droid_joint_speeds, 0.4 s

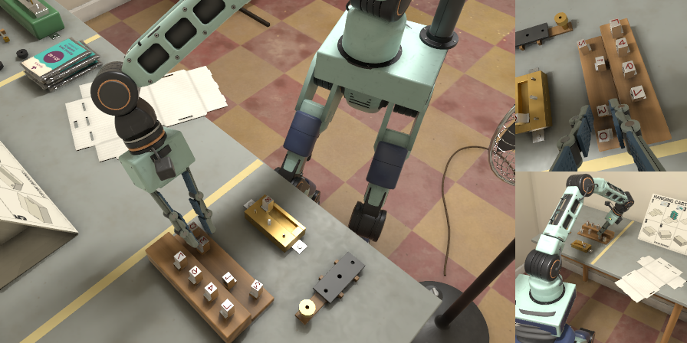R joints 11 49 -23 76 49 72 59, 614 -115 873, 14 47 -87, 95 -30 -1, 27. Torso joints 280. Base. Camera 918 164 1557, -54 -28 -79, -46 89 0

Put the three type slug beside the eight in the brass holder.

[-0.04, 0.05, 0.04, 0.06, 0.04, -0.13, -0.03, 0.80, 0.000, 0.000, 0.000, 0.000]
